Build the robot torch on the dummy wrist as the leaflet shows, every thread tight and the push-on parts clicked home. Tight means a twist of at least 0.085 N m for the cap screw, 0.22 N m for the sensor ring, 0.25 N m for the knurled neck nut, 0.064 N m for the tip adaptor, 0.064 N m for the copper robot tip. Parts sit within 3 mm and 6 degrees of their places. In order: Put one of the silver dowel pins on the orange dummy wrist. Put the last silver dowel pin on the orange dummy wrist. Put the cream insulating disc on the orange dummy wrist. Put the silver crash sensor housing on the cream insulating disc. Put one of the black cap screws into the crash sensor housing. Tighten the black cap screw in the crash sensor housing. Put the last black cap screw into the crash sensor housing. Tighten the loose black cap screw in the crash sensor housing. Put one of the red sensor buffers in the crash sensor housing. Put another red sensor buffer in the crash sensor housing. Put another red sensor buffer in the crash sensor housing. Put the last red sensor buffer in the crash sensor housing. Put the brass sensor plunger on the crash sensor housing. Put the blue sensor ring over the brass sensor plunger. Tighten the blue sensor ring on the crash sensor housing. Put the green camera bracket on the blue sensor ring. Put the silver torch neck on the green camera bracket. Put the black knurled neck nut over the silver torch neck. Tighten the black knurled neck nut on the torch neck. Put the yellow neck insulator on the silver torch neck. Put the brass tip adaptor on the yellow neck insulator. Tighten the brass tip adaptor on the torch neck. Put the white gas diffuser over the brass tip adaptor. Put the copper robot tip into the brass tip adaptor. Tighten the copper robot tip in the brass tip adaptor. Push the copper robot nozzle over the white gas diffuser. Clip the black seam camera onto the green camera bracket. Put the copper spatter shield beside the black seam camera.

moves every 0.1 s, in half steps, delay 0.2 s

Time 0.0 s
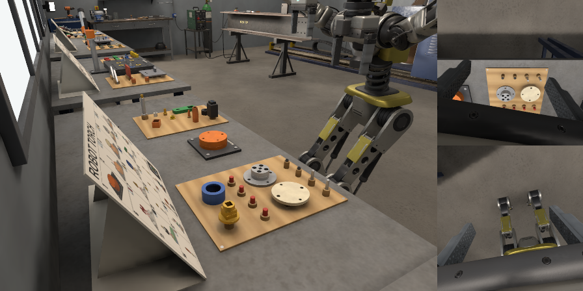C527 R578536546500600500477500597110e572493617 L585548448500600500523500403110e657501448

hold
B500500505
B500500518
B500500535
L504500497 B500500551
R502500496 B500500561
B500500565
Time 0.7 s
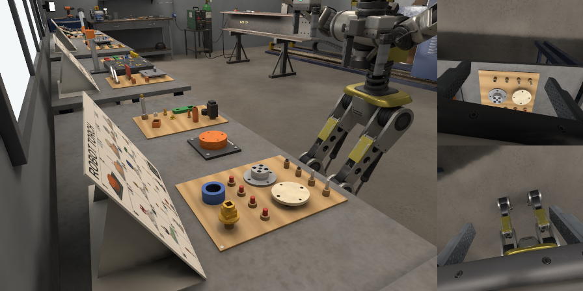C527 R581536538500600500468500595110e568493608 L598548441500600500532500405110e669501448

B500500563
L500500500 B500500556
B500500545
R499500502 B500500529
L497500501 B501500512
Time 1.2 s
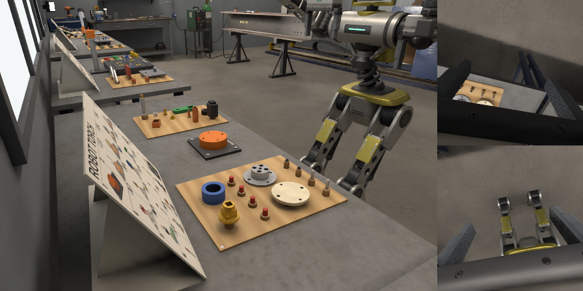C527 R591536521500600500448500585110e562493587 L628548431500600500552500415110e697501453

R496500503 L495500502 B506500501
B515500499
B526500500
R499502497 L499502497 B537500500
B546500500
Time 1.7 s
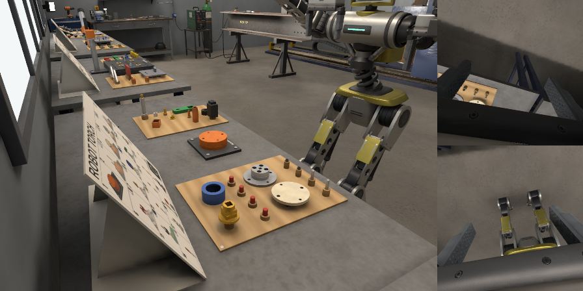C527 R586535517500600500446500584110e557493582 L626547427500600500554500416110e693501451

B554500500
B559500500
B563500500
B565500500
B566500501
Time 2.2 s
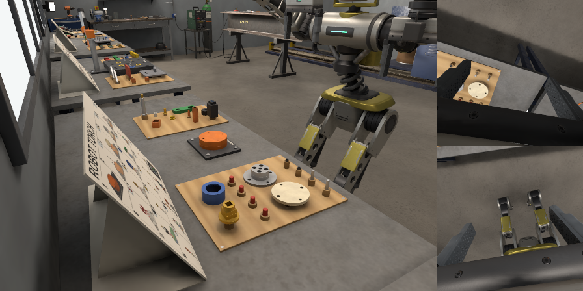C527 R561536501500600500446500584110e532493565 L601548411500600500554500416110e668501434

B565500501
B561500500
B555500500
B549500500
B541500500
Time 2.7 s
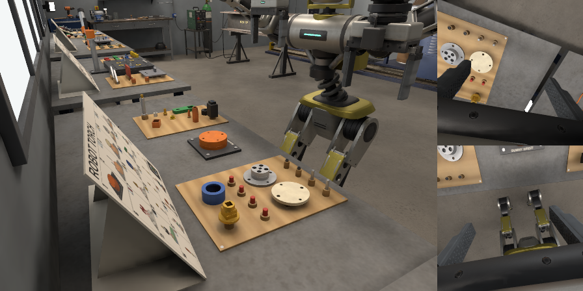C527 R532536482500600500446500584110e503493547 L572548392500600500554500416110e639501416

B531500500
B520500500
B510500500
B502500493
B499500478
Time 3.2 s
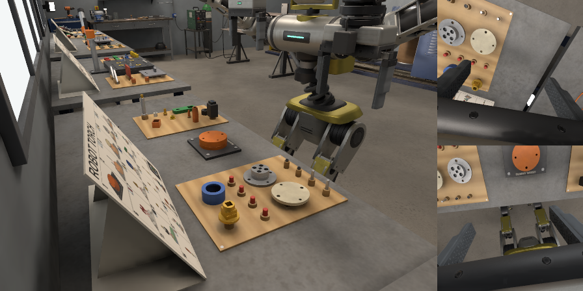C527 R519536474500600500446500584110e490493538 L559548384500600500554500416110e627501407

L499500502 B499500463
R496500503 B500500460
R497500501 L497500501 B501500470
hold
L504500497
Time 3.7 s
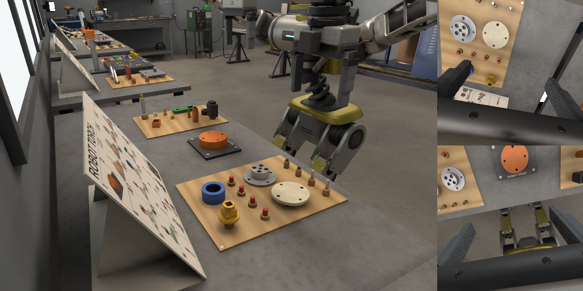C527 R514536482500600500456500590110e492493550 L543548389500600500545500410110e613501404

hold
L500500500
R500500500
hold
hold
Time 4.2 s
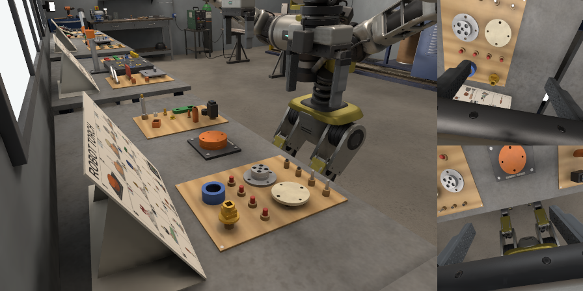C527 R514536482500600500456500590110e492493549 L543548388500600500545500410110e613501404

hold
R490500518 L506518510500504500460
R478498536500502500500 L512540523500508500460
R466494557500506500500 L521564537500514500460
R457494574500506500500 L527584547500518500460
R447494587500506500500 L532598554500520500460
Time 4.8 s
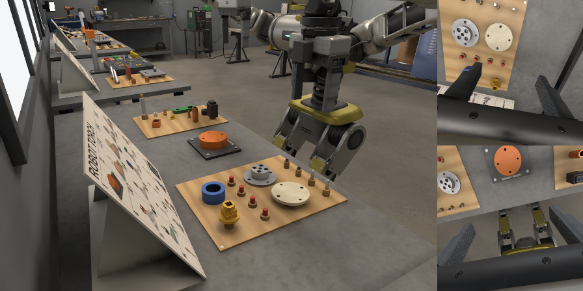C527 R510535489500600500457500591110e489494557 L546556393500600500539500408070e617505403

R442494596500506500500e491516600 L534604558500522500483
R440492600503508499500e497516601 L536606559500522500500
R442492601503508499500e509512599 L536604559500522500500
R441492598500508500500e519510597 L532596554500522500500
R440492600500508500500e522516592 L526586544500518500500
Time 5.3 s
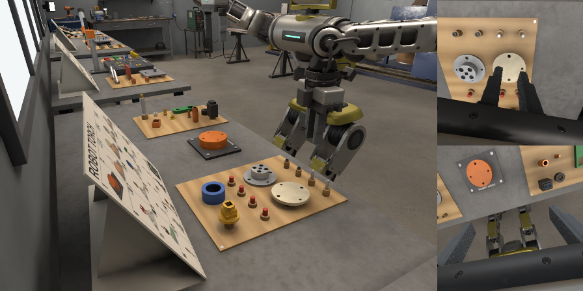C527 R494533515500600500463500593110e487499584 L555584408500600499519499402024e627525400

R440492600502508501500e527514583 L518568526501510498500
R442494596502506501500e530514574 L508548511
R447494587502506501500e530510562 L502524501
R454494575502506501500e524512548 L500508500
R467494555e515512531
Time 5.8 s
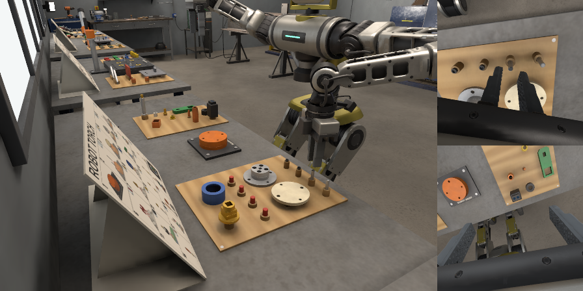C527 R478531541500600499470501595110e494503606 L559600415501600500511500401024e627529400

R478496536502502501500e511506517
R488498518e509498509
R497500505
hold
hold
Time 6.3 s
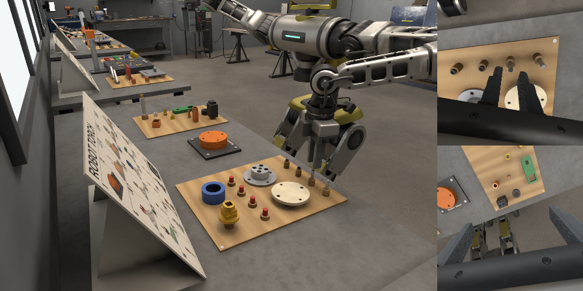C527 R473530550500600500471500596110e497504611 L559601415501600500511500401024e627529400

L500516500
L500532500
L501536498
L499532497
L500520500501500503500
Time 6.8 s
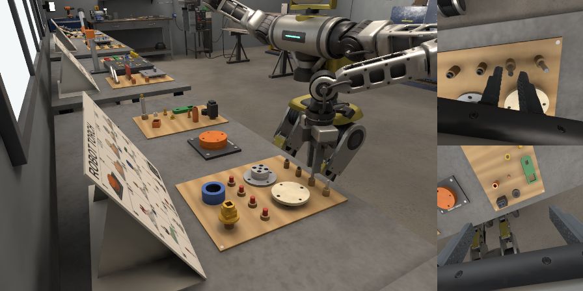C527 R473531550500600500471500596110e497504611 L559606415501600500511500401024e624526399

hold
hold
hold
L498500499500500500476
hold
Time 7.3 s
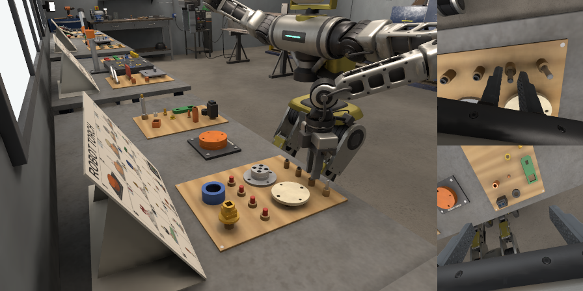C527 R473531550500600500471500596110e497504611 L559609415500600500511500401024e624526399

hold
hold
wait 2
L502482501
L500464500
L500444500
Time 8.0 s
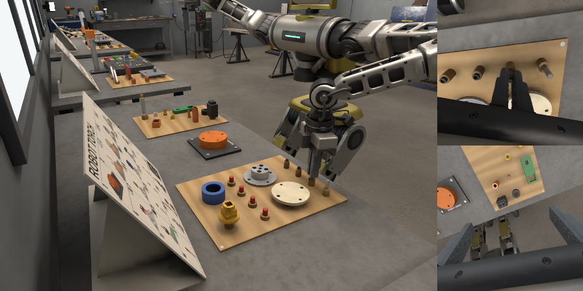C527 R473531550500600500471500596110e497504611 L559607415500600500511500401006e625527400

L500426500
L500410500
L501404498
L503412499
L502424501
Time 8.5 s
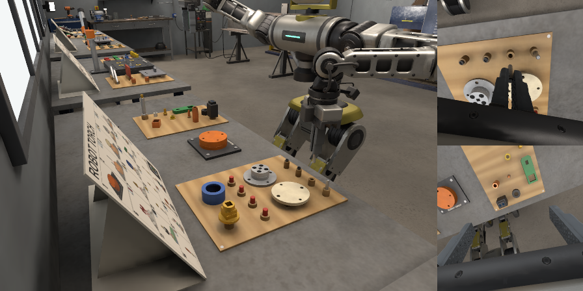C527 R473531550500600500471500596110e497504611 L559586415499600500511500401006e630534401

L500444500
L498462499
L498480499
L500494500
hold
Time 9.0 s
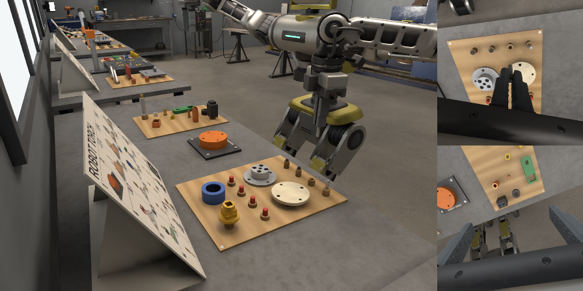C527 R473531550500600500471500596110e497504611 L559572415500600500511500401006e629528401

hold
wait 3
L501500498
hold
L503500499500498500500
L503500499
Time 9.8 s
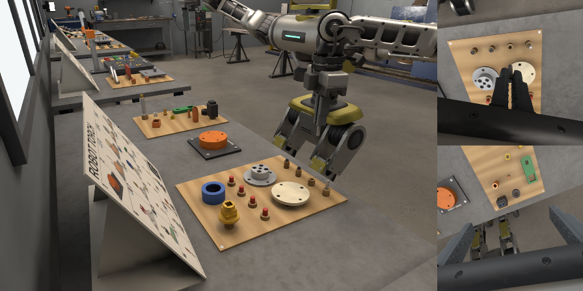C527 R473531550500600500471500596110e497504611 L559573414500600500511500401006e629529401

L503500499500498500500
Re500500500 Le504496502
L501500498500498500500
L501500498502498501500e502500501
Le502504501
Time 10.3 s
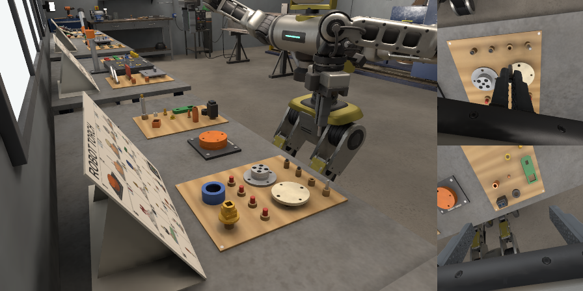C527 R473531550500600500471500596110e497504611 L560572414499600500513500401006e630529401

L500500500e503502499
L502502501500498500500e499506497
L499502502502498501500e498506499
Le498504499
L499500502
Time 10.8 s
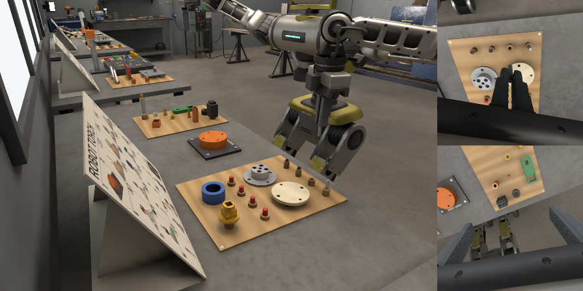C527 R473531550500600500471500596110e497504611 L560573414499600502514502401006e630531401

L499500502
L498500504e498508499
Re500498500 L498500504e496500498
L496500503e498502499
L495500502502502501500e495510497
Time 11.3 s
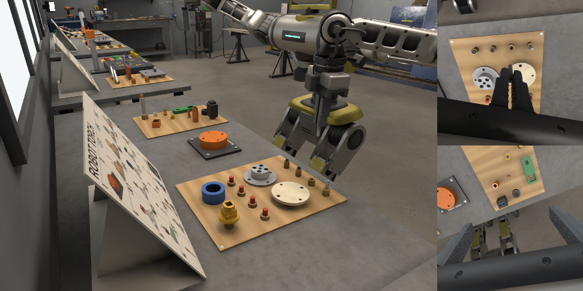C527 R473530550500600500471500596110e497504611 L559573415499600502514502401006e629532401

Re501502498 L496500503e496500498
Le495500497
Re501502498 L496496503498500499500e495496497
L496500503498502499500e492498498
L496498503e495498497
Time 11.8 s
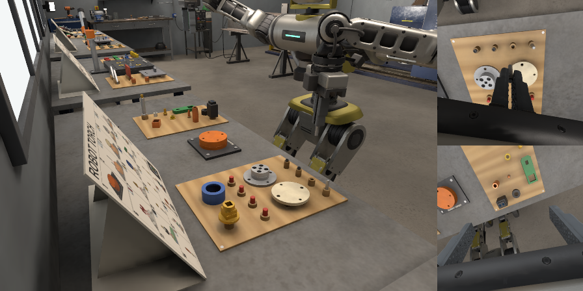C527 R473531550500600500471500596110e497504611 L558573416499600503513503401006e628533400

Re501500498 L497498501498502499500e496496498
L497498501
hold
L500498500498500499500
L500498500
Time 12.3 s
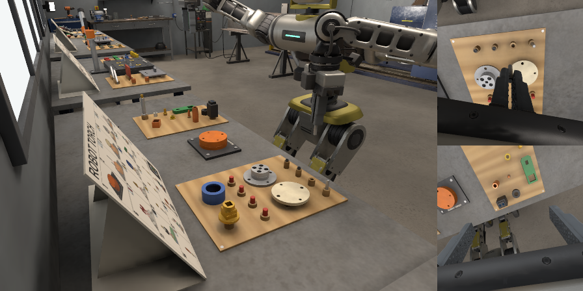C527 R473531550500600500471500596110e497504611 L557572416500600501512501401006e627533400

hold
L498498499500502500500
Le496496500
hold
hold
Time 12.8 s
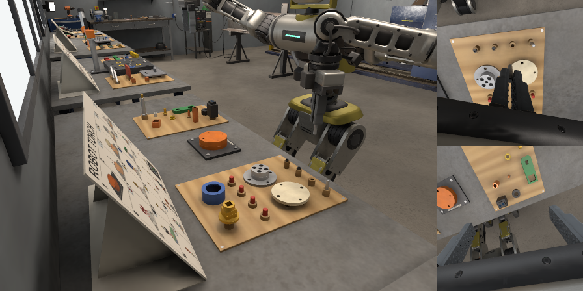C527 R473531550500600500471500596110e497504611 L557572416500600500511500401006e626533400

hold
L485506515
L466512529
L445518545498500499500
L431522558
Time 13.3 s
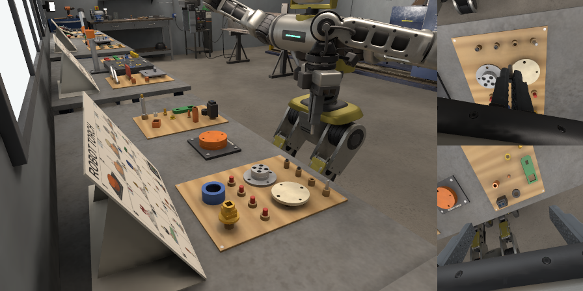C527 R473531550500600500471500596110e497504611 L554573419500600500511500401006e621534398

L418526569
L411528574
L409528578
L409528578e378522526
L409530578e387516536
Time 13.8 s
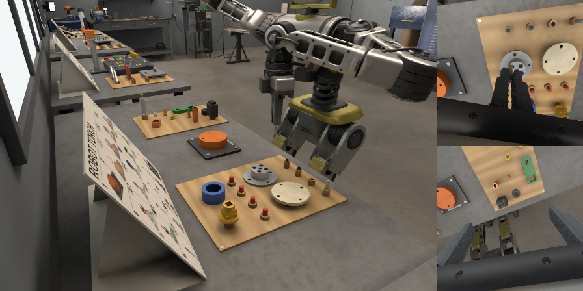C527 R473531550500600500471500596110e497504611 L531580437501600499511499401006e588543397

L410528576
R500500500 L410528576
L408530575
L407530577
L410528576
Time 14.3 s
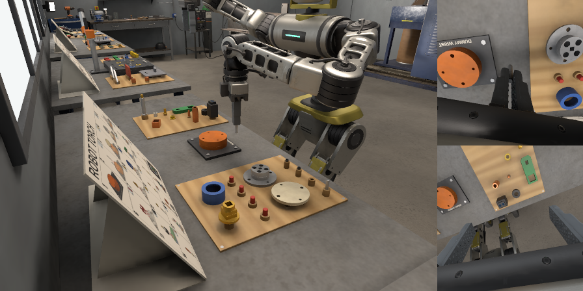C527 R473531550500600500471500596110e497504611 L506588458501600499511499401006e558547411

L418526569
L430524557
L453528536
L477530517502500501500
L492520502
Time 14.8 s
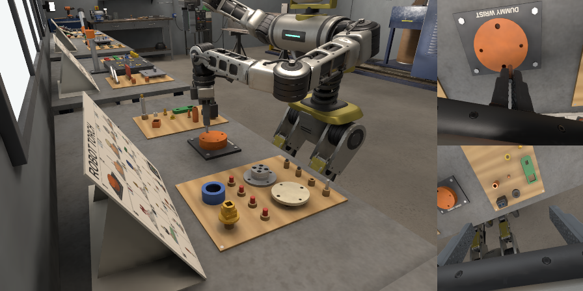C527 R473531550500600500471500596110e497504611 L487596475501600499511499401006e541550429

hold
hold
L500500500
L500502500
L498506499
L496508498
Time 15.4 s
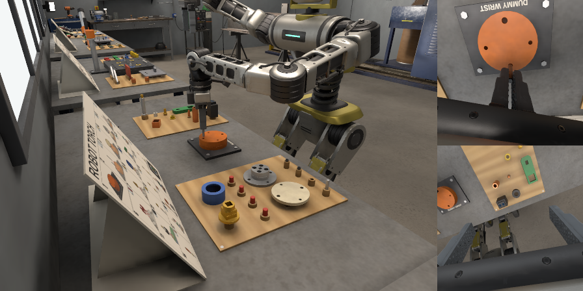C527 R473531550500600500471500596110e497504611 L486599475500600500511500401006e541551430

L498510499
L500512500
L501512498
L500514500
L500512500
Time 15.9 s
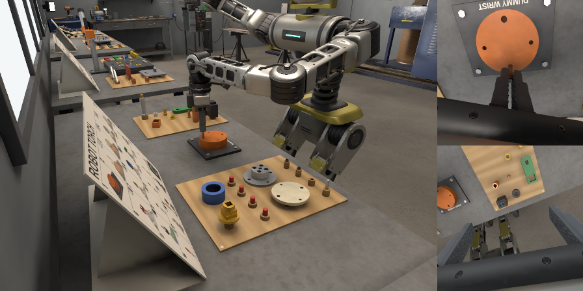C527 R473530550500600500471500596110e497504611 L485601475500600500511500401006e541552430

L500510500
L500510500
L500510500
L500508500
L500504500
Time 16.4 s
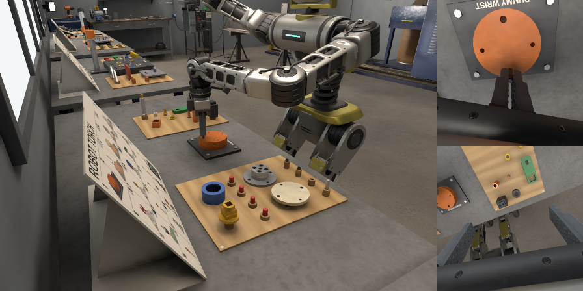C527 R473531550500600500471500596110e497504611 L485604475500600500511500401006e542554430

hold
hold
L500502500500500500514
hold
L500502500
hold
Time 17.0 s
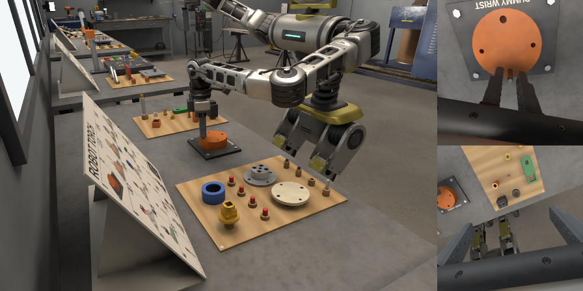C527 R473531550500600500471500596110e497504611 L485605475500600500511500401020e542554431

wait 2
L500478500e496482495
L500454500500500500504
L502426496
L510416490
L542444461
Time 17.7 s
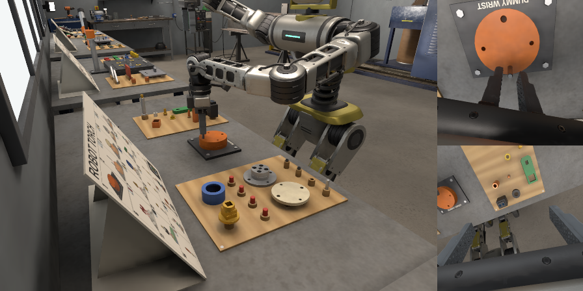C527 R473531550500600500471500596110e497504611 L485598475500600500511500401024e541549429

L574484431
L590506415
L593512414e597506416
L592512416
L592512416
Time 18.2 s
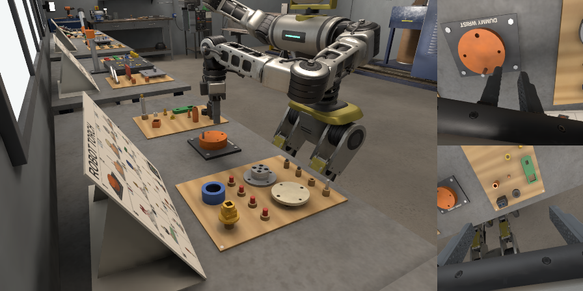C527 R473530550500600500471500596110e497504611 L502589460500600500511500401024e558548411

L592512416
L592512416
L593512414
L590510415
L592510416
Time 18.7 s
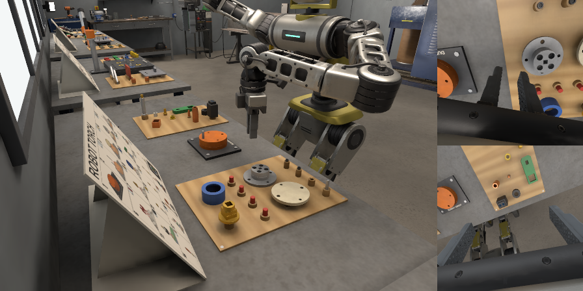C527 R473531550500600500471500596110e497504611 L527592437500600500511500401024e590546397

L592508416
L592508416
L588510419
L580510425
L570514436498500499500
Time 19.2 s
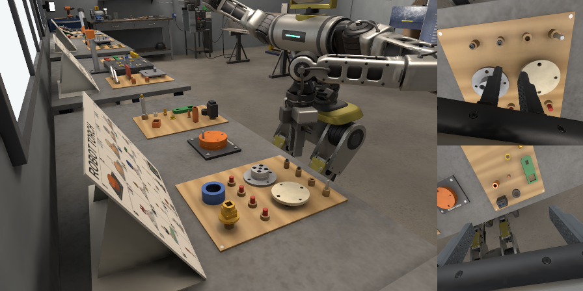C527 R473530550500600500471500596110e497504611 L552594414500600500511500401024e625535400

L543524460
L516532484
L502522496
L500508500
hold
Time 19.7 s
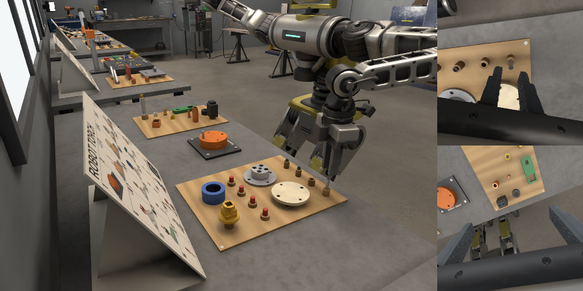C527 R473531550500600500471500596110e497504611 L565600403500600500511500401024e635530404

hold
L500516500
L500534500
L500538500
L501532498
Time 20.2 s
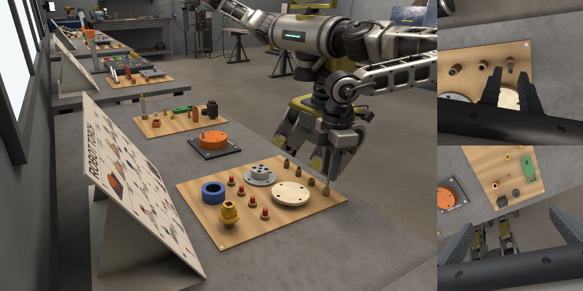C527 R473530550500600500471500596110e497504611 L565604403501600500511500401024e634531403

L501518498
hold
hold
L500500500500500500476
hold
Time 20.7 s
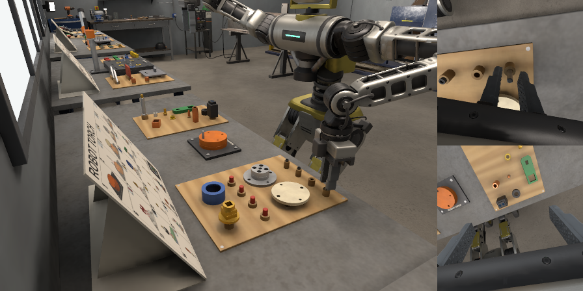C527 R473530550500600500471500596110e497504611 L565609403500600500511500401024e633532403

hold
hold
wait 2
L499480502
L499456502
L499432502
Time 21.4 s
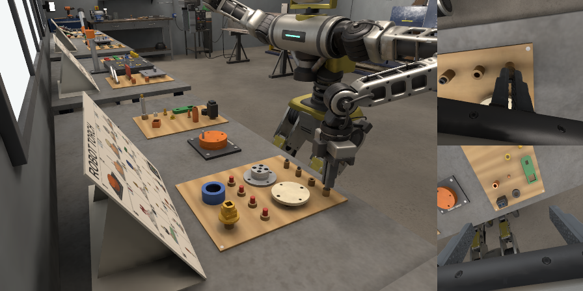C527 R473531550500600500471500596110e497504611 L565607403501600500511500401006e634531403

L492420510
L467444543
L440480576
L427498590
L427502595e395542472
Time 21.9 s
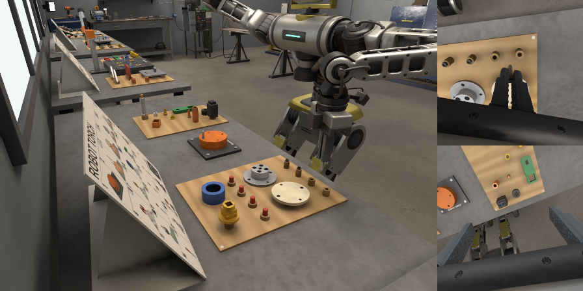C527 R473530550500600500471500596110e497504611 L558593412501600500511499401006e628534401

L427502595e385538480
L427500595
L427502595502500501500
L428502593
L428502593
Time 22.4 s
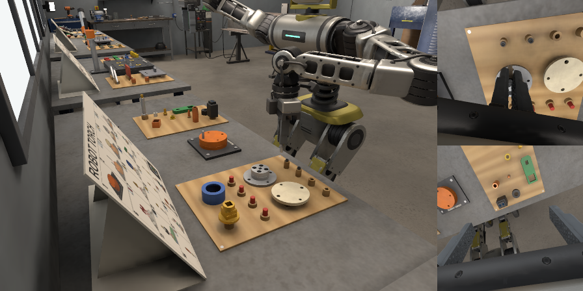C527 R473530550500600500471500596110e497504611 L537593437501600499511499401006e596546397

L427502595
L427502595
L428502593
L428500593502500501500
L429500591e410498572
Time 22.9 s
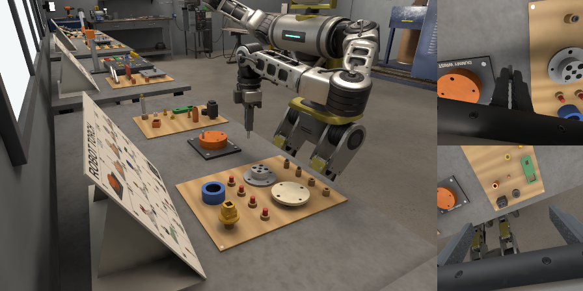C527 R473530550500600500471500596110e497504611 L517593463501600499511499401006e563552409

L436504583e426496569
L447510571e443500562
L467522543
L484530516
L496522503
